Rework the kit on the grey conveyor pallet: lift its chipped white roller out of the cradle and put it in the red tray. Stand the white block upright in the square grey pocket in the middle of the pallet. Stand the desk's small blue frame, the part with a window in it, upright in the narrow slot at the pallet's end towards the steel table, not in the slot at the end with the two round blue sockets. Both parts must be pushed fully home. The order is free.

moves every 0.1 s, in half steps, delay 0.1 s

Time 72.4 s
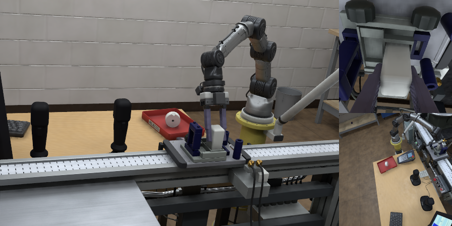C521 R552649578515590459593501536038e580575664

hold
R500510502
R500500500
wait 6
R500504502
R500506502
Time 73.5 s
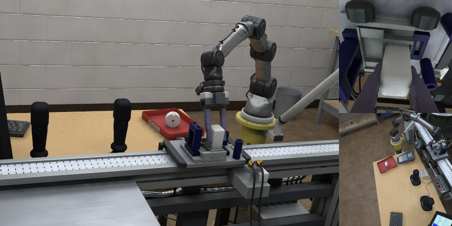C521 R552649578515590459593500536038e580575663

R500508502
R500512502
R502516502
R502518502
R502522502
R502524502
R502528502
R502530502
R502534502
R504536504
R504538504
R504542504
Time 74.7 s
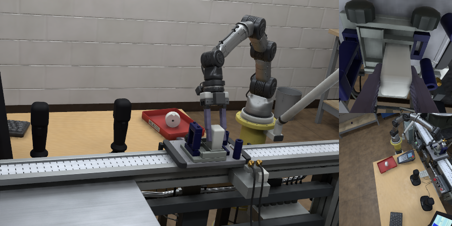C521 R552649578515590459593501536038e580575664

R504546504
R502550504
R500500500502500500500
hold
R500500500
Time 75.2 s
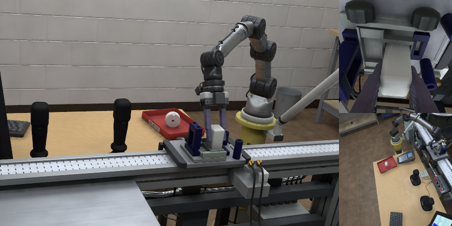C521 R552648578515590459593500536038e580575664

hold
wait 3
R502498502
R502496502
hold
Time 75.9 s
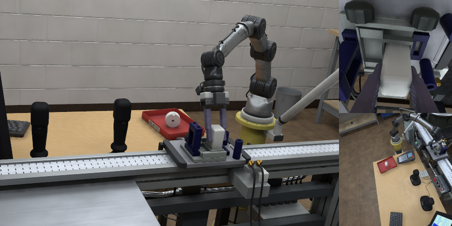C521 R552649579515590459593501536038e580574664

R498494498
R498494498
hold
hold
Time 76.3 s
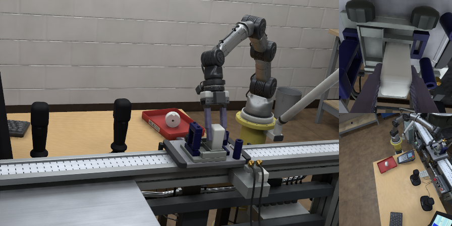C521 R552648578515590459593501536038e580574664

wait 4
R500496500
R498492500
R498488500
R498488500
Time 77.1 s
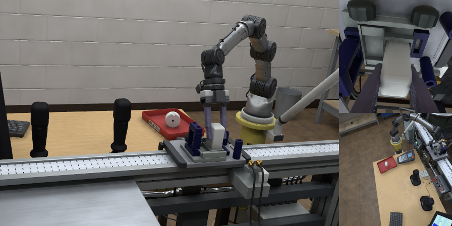C521 R551646578515590459593501536038e580574664

R500488500
R500490500
R500492500
hold
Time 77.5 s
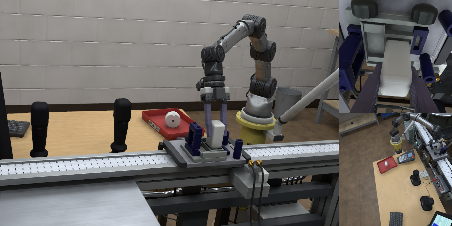C521 R551645578515590459593501536038e580574664

R500500500
R500504500
R500506500
R502508500
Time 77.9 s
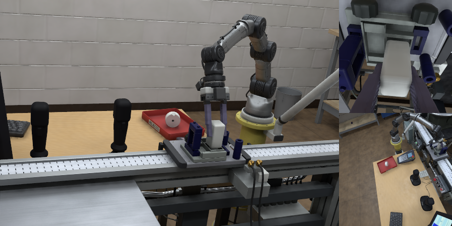C521 R551645578515590459593501536038e580574664

R502508498
R500508498
R500508500
R500508502
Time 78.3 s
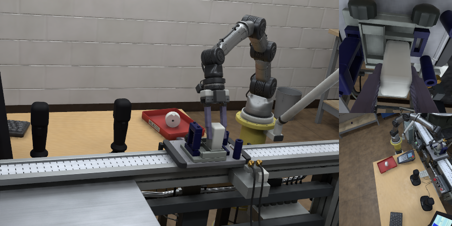C521 R552647578515590459593501536038e580574664

R500508502
R500506502
R502506502
R502506500
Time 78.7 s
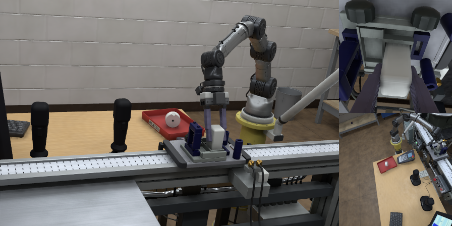C521 R552649578515590459593501536038e580575664

R500510500
R502512500
R502516500
R502520500
R502522500
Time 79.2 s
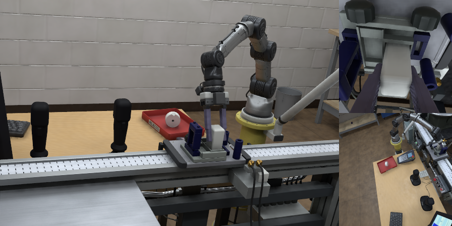C521 R552649578515590458593501536038e580575664

R502526500
R502528500
R502530500
R502534500
R502536500
R502540500
R502544502
R502546502
R502548502
R498500500
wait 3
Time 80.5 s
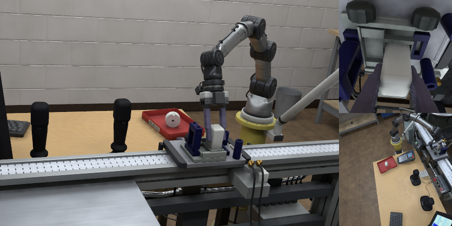C521 R551649578515590459593501536038e580575664

hold
hold
R500502500500500500516
hold
hold
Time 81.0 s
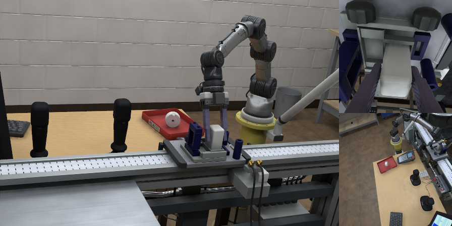C521 R551649578515590459593501536054e580575664

hold
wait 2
R498492502
R496486506
R497476510
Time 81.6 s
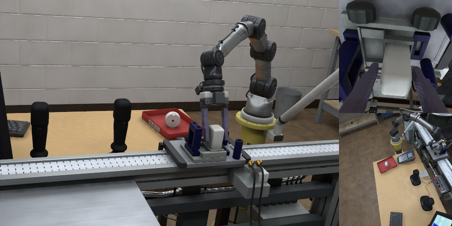C521 R551647579515590459593501536054e580574664

R497470512
R495462516
R495456518
R494446523
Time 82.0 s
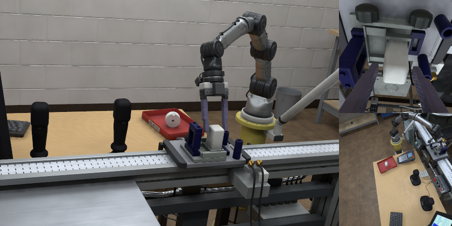C521 R550639582515590459593501536054e581571668

R490442527
R490438529
R492436529
R492436527
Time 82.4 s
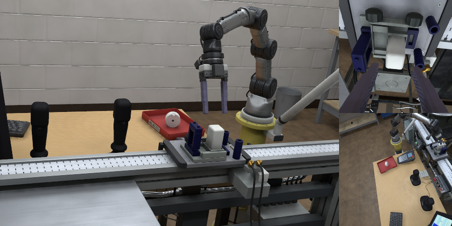C521 R548626588515590459593501536054e582567673

R490438525
R490442523
R492452521
R495462518
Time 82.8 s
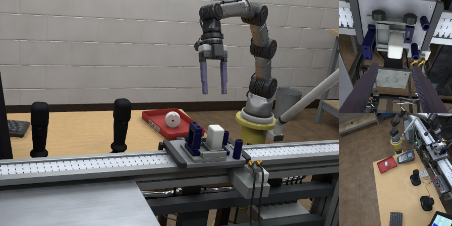C521 R546613593515590459593501536054e582564676

R497470516
R497476512
R497482508
R496492504
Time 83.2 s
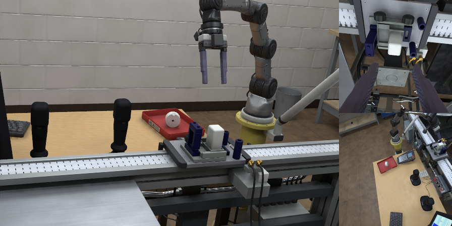C521 R545608596515590459593501536054e582563677

hold
hold
hold
hold
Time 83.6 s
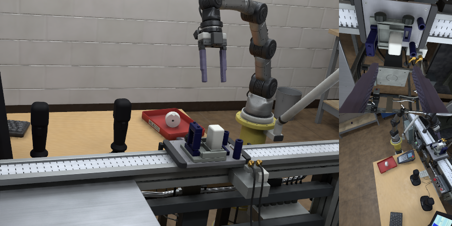C521 R545608596515590459593501536054e582563677

hold
hold
hold
hold
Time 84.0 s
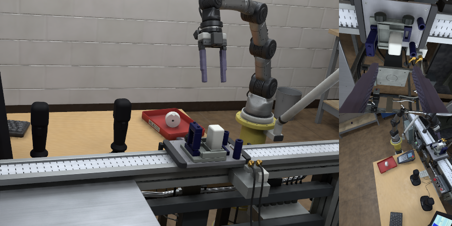C521 R545608596515590459593501536054e582563677

done
